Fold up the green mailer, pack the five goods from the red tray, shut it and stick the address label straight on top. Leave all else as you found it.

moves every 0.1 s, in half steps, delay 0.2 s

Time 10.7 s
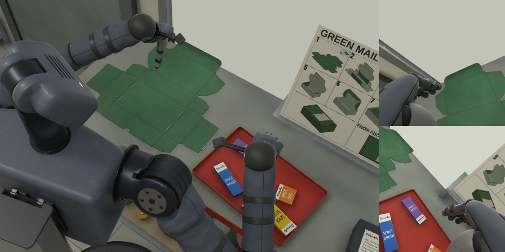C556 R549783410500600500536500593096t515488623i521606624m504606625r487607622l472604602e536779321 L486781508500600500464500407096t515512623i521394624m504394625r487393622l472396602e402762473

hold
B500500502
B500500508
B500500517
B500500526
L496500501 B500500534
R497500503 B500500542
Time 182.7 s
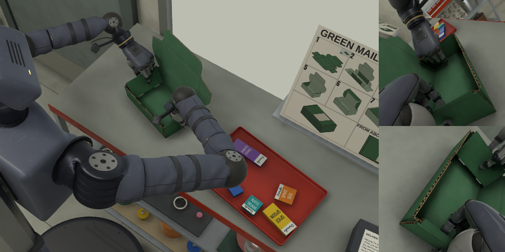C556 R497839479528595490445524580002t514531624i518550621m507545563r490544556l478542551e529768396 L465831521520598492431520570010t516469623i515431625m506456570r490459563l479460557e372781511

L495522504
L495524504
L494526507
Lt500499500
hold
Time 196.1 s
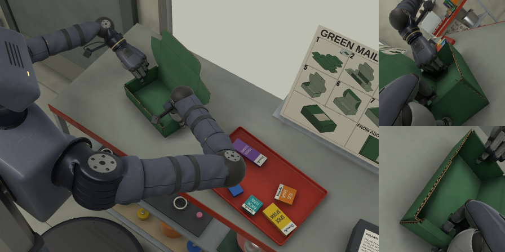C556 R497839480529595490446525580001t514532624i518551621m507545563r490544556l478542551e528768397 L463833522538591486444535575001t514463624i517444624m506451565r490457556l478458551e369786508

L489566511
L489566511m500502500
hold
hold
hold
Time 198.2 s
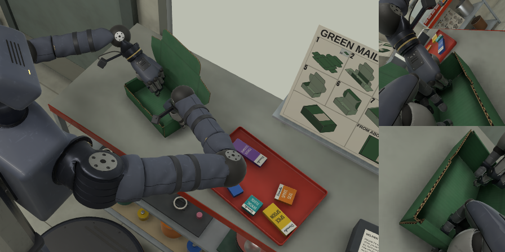C556 R497839480529595490446525580002t514531624i518550621m507545563r490544556l478542551e528768396 L476829503527596495438522575004t515467624i516439626m506456574r490460565l479461559e374786508

R503504492501506502500 L503530501t501493498i501506498m500500497r500500497l501500497
R501490487501510504500 L501530502t501493498i501507497r500500497
R501478491507508506500 L502528499t500507503i499494502m500500502r500500502l500500502
R502468499512502508500t501511497 Lt500511504m500500502r500500502l500500503
R504464500518498512500i500498499 Lt500514505m500500503r500500503
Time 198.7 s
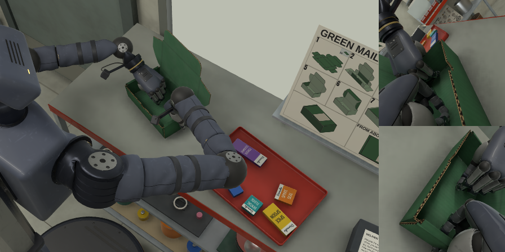C556 R497839478528595489448524582002t513531625i517552622m507545563r490544556l478542551e529768394 L477839503528596495438522575000t515456620i517446624m506456571r490460563l479461557e376790505

R504470500523496515500t501509497i500500499 Lt500507503i500504499m499500500
R504484500526494518500t501510497i500498499 Lt500503502i501508497m500500497r500500497l500500498
R503496501530494521500 Lt500511504i500499500m500500501r499500500l500499500
R504500499532494522500t501511497i501494498 Lt500513505m500500501r500500501l500500501
R501502504491502495500i501495498 L503502503500500500500t500516505m500500502l500500501
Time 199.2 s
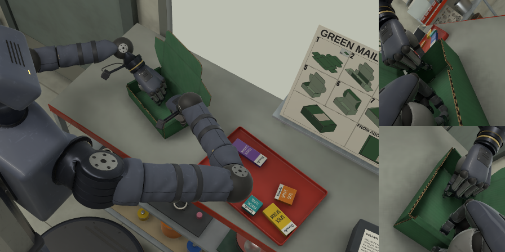C556 R497832478517598505445505584002t514532624i517553622m507545563r490543556l478542551e531767384 L477839503528596495438522575000t515455620i516443625m506456573r490460565l479461559e376790505

Lt501518505
Rt501508498i501493497 Lt501517504
L495510504t501515503
Lt500516504
R501504497501498502500t501504499i501496499 L496516501t500516503
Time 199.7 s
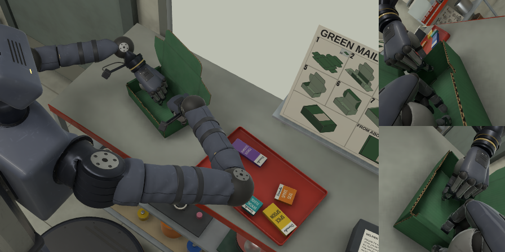C556 R497832478515599507445502584000t514534624i517553623m507545563r490543556l478542551e531767382 L478838503529596495438522575000t516461623i516441625m506456574r490460566l478461560e376789505

R501502497508496503500t501505499i501494498 L492534501500500504500
R501502497514494509500i501492497 L488546498t501515503
R502504495523494515500t501506498i501491496 L490546497
R505504496527494519500 L495544498t504519504
R505508496530492522500t502508498 Lt506521505
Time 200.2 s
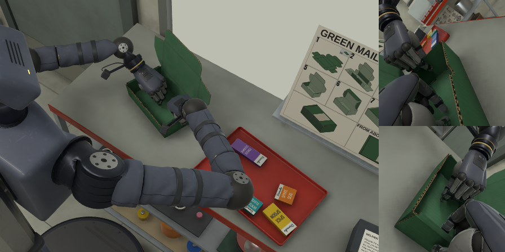C556 R497832478512598513443496582000t513534624i517554623m507545563r490543556l478542551e532767380 L477839502529596496438522575000t512462623i516441625m506456574r490460566l478461559e376790505

R507510497528494521500i502491497 Lt507522505
R507512497520498513500t503507499 L497544499t508522505
R506514500511498506500 Lt509523504
R503514503 Lt510523504
Lt511524504
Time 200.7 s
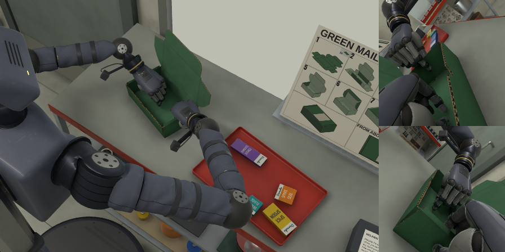C556 R497832477495593537442467575000t513535624i517556624m507545563r490543556l478542551e530771369 L477838502529596497438521575000t511462623i516441625m506456574r490460566l478461559e376790505

R503512503499500503500 Lt511524504
Lt512524504
Lt512525504
R503514503t503508497i502485493 L494544502t513525504
R504520499498506501500t503511496i503481491 L494540502t513526504
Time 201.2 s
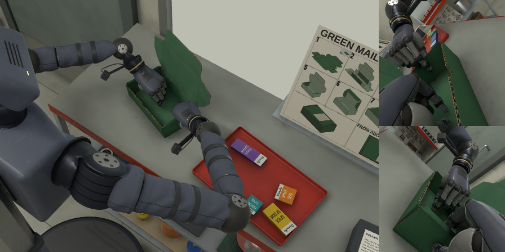C556 R497832477494592539443465574000t513536624i517556624m507545563r490543556l478542551e529773368 L477838502529596497438521575000t512463623i516441625m506456574r490460566l478461559e376790505

R503526497498508501500 L494534502t514526504
R504532494t503510497i503484493 L493528503
R506540493 L491524506t514526503
R506546493t504515495i502487495
R506550493494500500500t504515495 Lt514524502
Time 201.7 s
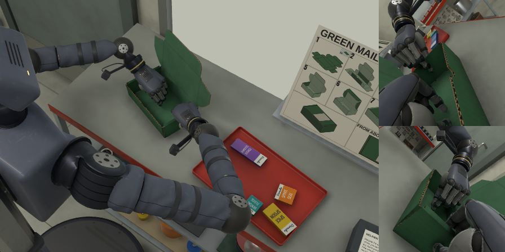C556 R497833477495591541446464576000t513537623i516556624m507545563r490543556l478542551e529772368 L478838502529596496438521575002t513465624i516441625m506456574r490460566l478461559e376790505

R506552493
R506554493 L494528507t513521502
hold
Lt513518501
Re496512506 Lt512518501
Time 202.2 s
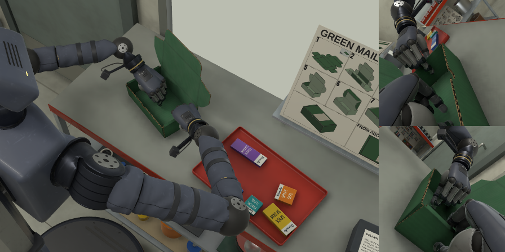C556 R498833477496591542446463575000t513539622i516558624m507547563r490543556l478542551e529773367 L477837501529596496438522575006t515469625i516441625m506456574r490460566l478461559e376790505

Lt512517501
Lt511516502
R504554494 Lt510515502
R504552494 Lt509514502
R505542496 L496526506t509513502
R505532496 L496524506t508512502
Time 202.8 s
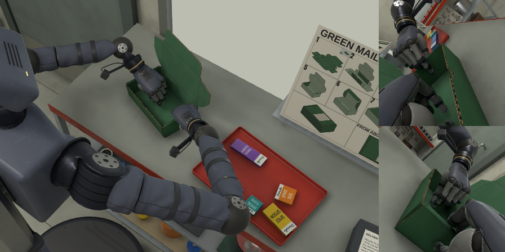C556 R498833477496591542445463575000t513539622i516558625m507547563r490543556l478542551e529773367 L477838502529596496438521575006t516469624i516441625m506456574r490460566l478461559e376790505

R504522499 L496520506t508511502
R502516499 L494518502497498503500t507511503
R503516501494492502500 L490520495497492503500t506511503
R503516501496484501500 L481520490499484503500t506510502
R501516504498478501500 L473520485499476503500t507510502
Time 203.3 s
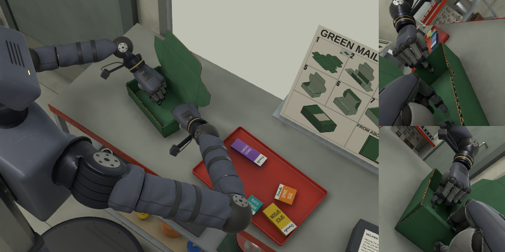C556 R498833476495592540445464576000t513539622i516558625m507546564r490543556l478542551e530772368 L477838502528596496437521575005t517468624i516441625m506456574r490460566l478461559e376790505

R498516507498472501500 L469520482497472503500t508509502
R494516507498470501500 L470518479497472503500t508508502
R492516507498474501500 L473518481496474501500t508507501e452504498
R492516507498480501500 L474520484496480501500t508506501
R493516505498486501500 L480520487496488501500t509505501
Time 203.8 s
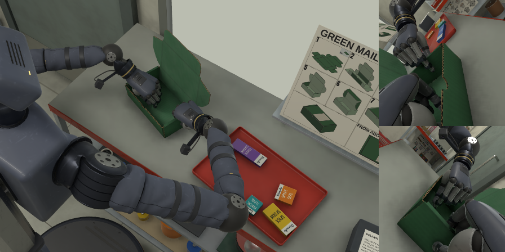C556 R497833477488592538431465563000t514538623i516558625m507545563r490543556l478542551e528776371 L472837498528596502423521561006t513469626i516441625m506456574r490460566l478461559e364791505

R495516504 L488518492t509504501
R497516503498496501500 L494518496497498503500
Rt501514495 Lt510503501
L494518496
R496514501t501517494i503482493 L494514496t510502501
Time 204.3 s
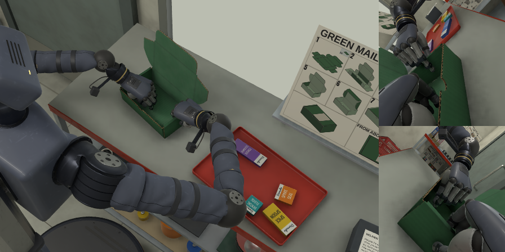C556 R497833478484592536425465556000t515538623i516558625m507545563r490543556l478542551e527778374 L469838497528596505417521552005t513469625i516441625m506456574r490460566l478461559e359791505

R497510503t501518493i504481492e502496506 L495500498
R495506504 L500476504t509502500
R495502504 L504438522
R498502501498498501500t500517493 L501412536t496498499
R500502500500492500500i498482492 L476414542t494497499
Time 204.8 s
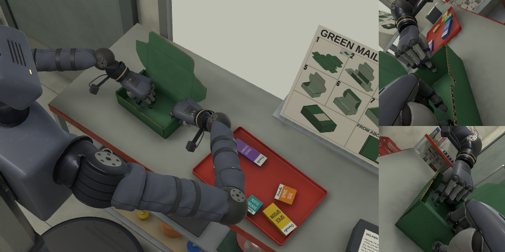C556 R496833478484592535425465556000t515539623i521558625m507545563r490543556l478542551e528776374 L469834497527596504417521552006t522470625i516441625m506456574r490460566l479461559e359790505

R500500500500488500500t503516494i498483493 L450430541498496501500t494502500i499495500
R498500501497486499500t503517493i499482492 L430448530493482505500
R498500501497486497500t505513495i501485494 L420462516488470507500t498505500i499494500
R500500500499490498500t504511496i500488495 L417468513486466508500t499506500i500493500
R500500500500494500500 L417468518488466509500t500504500i500495500
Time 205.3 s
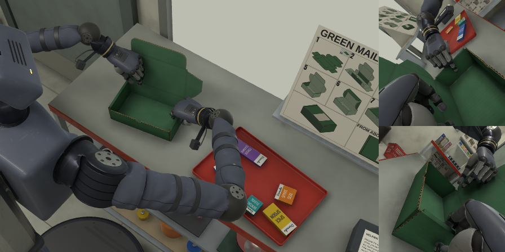C556 R496833478481593533420466550000t512539623i517557625m507545563r490543556l478542551e528777377 L457815506524597503413521544009t516470625i515437625m506456574r490460566l479461559e350781511

R500500500 L418470522488466509500t500508500i500492500
Rt505512496 L416472527488466509500t500504500i500496500
L409472532491464506500t500510500i500490500
L405470537495462504500t500503500i500497500
L407472541499462503500t500510500i500490500
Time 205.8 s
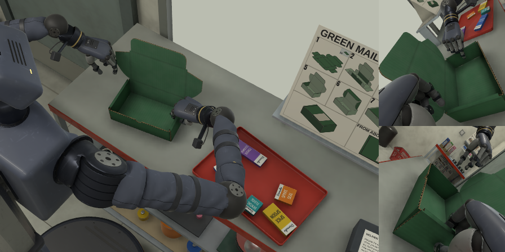C556 R496833478480593532418467547000t512538623i516557625m507545563r490543556l478542551e527777378 L435807511518598499402518511022t515479625i515428625m506456574r490460566l479461559e327771508

L420478538500468500500t500509500i500491500
L455490522500482500500
hold
hold
hold
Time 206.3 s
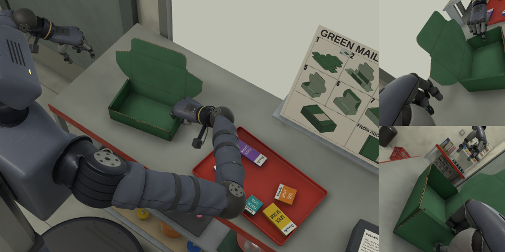C556 R496833478481593532418467547000t512538623i516557625m507545563r490543556l478542551e528777378 L415801519517599503403517485040t515491625i515415626m506456574r490460566l479461559e306752499

L500500500
hold
R499500498 L497498499
R497498497 L497496497
hold
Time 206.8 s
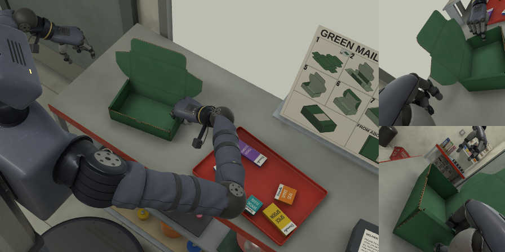C556 R496833478481593532418467547000t512538623i516557625m507545563r490543556l478542551e528777378 L416801519517599502402517485041t515491625i515415625m506456574r490460566l479461559e307753499

hold
L499500498
hold
hold
R499500498500506500500
R499500498500516500500
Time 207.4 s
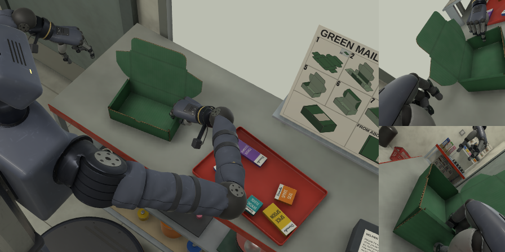C556 R496833478481593532418467547000t512538623i516557625m507545563r490543556l478542551e528777378 L415801519517599502402517486041t515491625i515415625m506456574r490460566l479461559e306752499

R499502496500522500500
R499502498500524500500
R499502498500518500500
R500504500i502489496
R498502501t503506498i501495498
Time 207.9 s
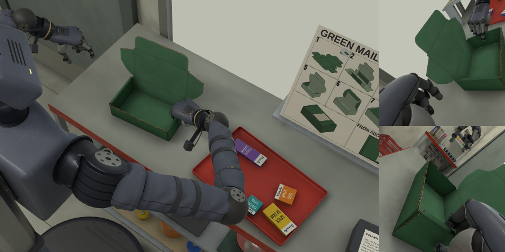C556 R496833478486593534427467559000t512538623i516557625m507545563r490543556l478542551e528776374 L415801519516599502402517486041t515491625i515415625m506456574r490460566l479461559e306752499

R498500501t500499500i500501500
R500496500t500498500i500501500
R500490500t500499500
R500476500t500499500i499501500
R497460499
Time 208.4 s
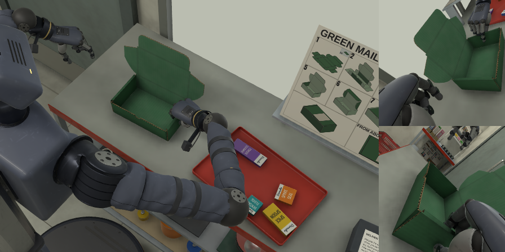C556 R496832478487593534428467561001t512536623i516559625m507545563r490543556l478542551e528775373 L415801519516599502402517486041t515491625i515415625m506456574r490460566l479461559e306752499

R499448496494506502500t501489501i499510500m500499503r500498502l500499502e516464496
R503442492483516507500t502486501i499513500m500500504r500497504e519452499
R510448492478522511500t503490501i500509500m500499504r500497504l501497504e517452495
R515458490477526511500t502493500i500507500m499499507r500499506l501498505
R522470485481528507500t501494500i500506500m499499507l500500503
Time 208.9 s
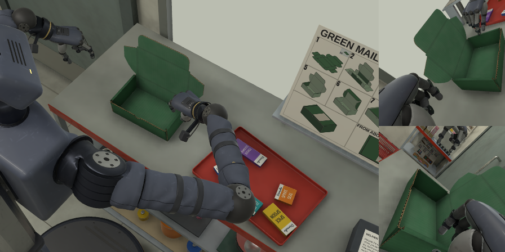C556 R496820477486595528433470568017t513525624i515570625m507544566r490541559l478541553e531768372 L415800519517599502402517486041t515491625i515415625m506456574r490460566l479461559e306752499

R529480480487532505500t501496500i500503500l500500503
R537486479493534503500t501493500i500505500m500501503r500500502
R544486481494536500500t500498500i500500501r500500502l501499502
R548490481492536501500t500495500i500504500r500500502
R553492481492536501500t500499500i500501500l500500501
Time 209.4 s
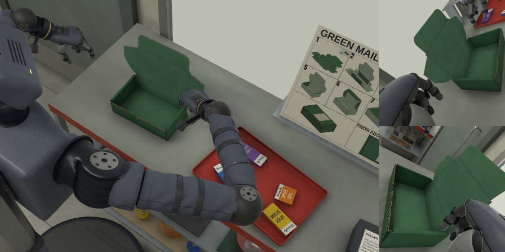C556 R504814472488597520458477588028t515517624i515577625m506544574r490540564l478539558e534759367 L415801519516599502402517486041t515491625i515415625m506456574r490460566l479461559e306752499

R557492480491536499500t500497500i500503500
R560490477491536499500t500499500i500501500
R561490476494534500500t500497500i500503500
R560494477494534500500t500499500i500501500
R557500475491536499500t500497500i500502500
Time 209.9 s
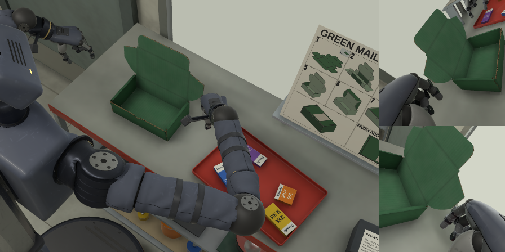C556 R519812466493599515489484598033t515514624i515580625m506544574r490540566l478539559e534754358 L415801519517599502402517486041t515491625i515415625m506456574r490460566l479461559e306752499

R553502477491536499500t500499500
R551506478493536498500t500498500i500502500
R550510480494536500500t500499500i500501500
R550514480492536501500t500498500i500502500
R551518478491536499500t500499500i500501500e501496502
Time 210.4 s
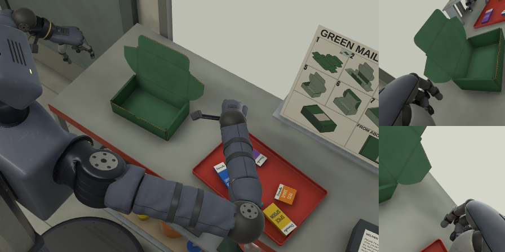C556 R534812460498599510522491597037t515511624i515582625m506544574r490540566l478539559e533752353 L415801519517599502402517486041t515491625i515415625m506456574r490460566l479461559e306752499

R549520476491536499500t500498500i500502500
R547520477493534498500t500499500i500501500
R547524477494534500500t500498500i500502500
R547528477492536501500
R535522484494526500500
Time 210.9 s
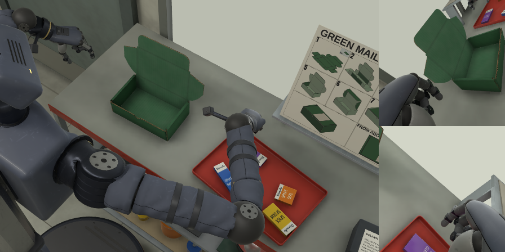C556 R548817454500600503552497585040t515509624i515584625m506544574r490540566l478539559e533752353 L415801519516599502402517486041t515491625i515415625m506456574r490460566l479461559e306752499

R515510494497512499500
hold
hold
hold
R500504500t500501500i500499500
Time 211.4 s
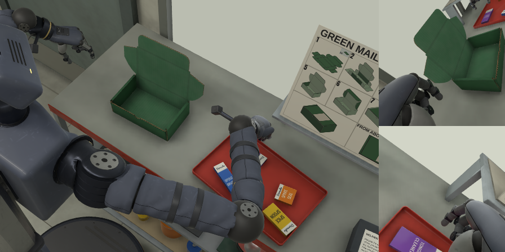C556 R553821452499600500565500576041t515508624i515586625m506544574r490540566l478539559e533754354 L415801519516599502402517486041t515491625i515415625m506456574r490460566l479461559e306752499

R499526496
R496552491
R497566493
R499566498
R500552500
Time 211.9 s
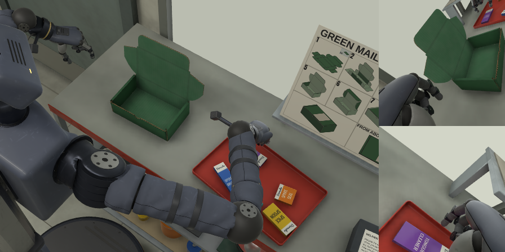C556 R553828451500600500565500576040t515509624i515585625m506544574r490540566l478539559e533755354 L415801519517599502402517486041t515491625i515415625m506456574r490460566l479461559e306752499

R499534498
R500516500
hold
hold
Rt500504500i500496500
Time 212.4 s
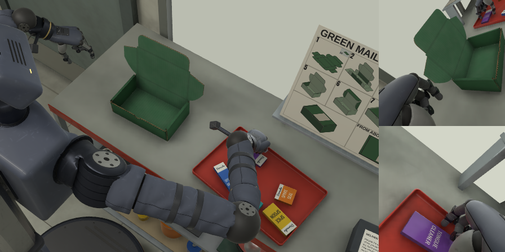C556 R553838450500600500565500576040t515509624i515585625m506544574r490540566l478539559e532760357 L415801519516599502402517486041t515491625i515415625m506456574r490460566l479461559e306752499

Rt500512500i500488500
Ri500488500
Rt500510500i500488500
Rt500509500i500495500
Rt500498500i500499500
Rt501503499i501494498m500500499r500500499
